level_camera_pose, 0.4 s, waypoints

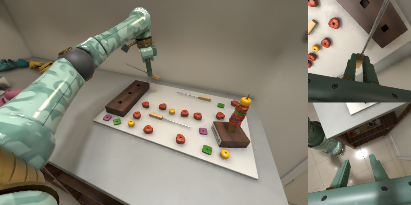R 517 155 45, -36 91 23, 55 0 84, 44. L -21 260 589, 15 99 3, -16 -1 99, 15. Base. Head 38 37. Camera 404, 0 60 80, 100 0 0
R629539261464591523555500584044 L495565397515599503484499599015 B500500500 E500500

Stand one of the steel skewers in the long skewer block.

R629539261465591523554499584044 L492563398503600501513499599000 B500499500 E496501
